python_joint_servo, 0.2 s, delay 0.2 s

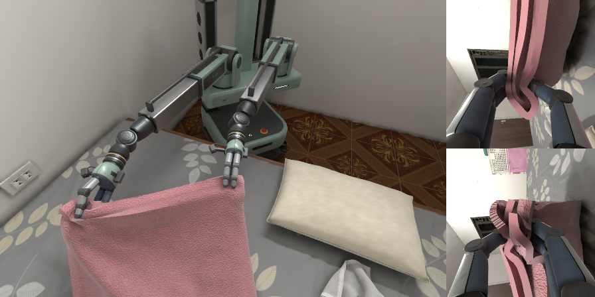R joints 50 91 260 68 -18 111, 689 -826 246, 83 -54 -11, -9 6 -99, 9, tips 0 -20 147, 12 6 148, -12 6 147. L joints -45 90 270 113 15 -112, 744 -447 244, 85 -52 -10, -8 5 -100, 5, tips 0 13 146, 12 -9 148, -12 -8 147. Torso joints 193. Camera 1067 -612 775, -63 28 -73, 39 92 1
right.servo_j([0.876, 1.580, 0.260, 1.186, -0.322, 1.941])
right.gripper.move(0.009)
right.move_thumb(0.000, -0.020, 0.147)
right.move_index(0.012, 0.006, 0.148)
right.move_middle(-0.012, 0.006, 0.147)
left.servo_j([-0.789, 1.574, 0.270, 1.967, 0.262, -1.956])
left.gripper.move(0.005)
left.move_thumb(0.000, 0.013, 0.146)
left.move_index(0.012, -0.009, 0.148)
left.move_middle(-0.012, -0.008, 0.147)
torso.move(0.193)

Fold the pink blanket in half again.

right.servo_j([0.907, 1.418, 0.247, 0.906, -0.391, 2.148])
right.gripper.move(0.000)
right.move_thumb(0.000, -0.006, 0.141)
right.move_index(0.012, -0.005, 0.143)
right.move_middle(-0.012, -0.004, 0.143)
left.servo_j([-0.814, 1.412, 0.255, 2.288, 0.331, -2.214])
left.gripper.move(0.000)
left.move_thumb(0.000, -0.017, 0.128)
left.move_index(0.012, 0.017, 0.134)
left.move_middle(-0.012, 0.016, 0.134)
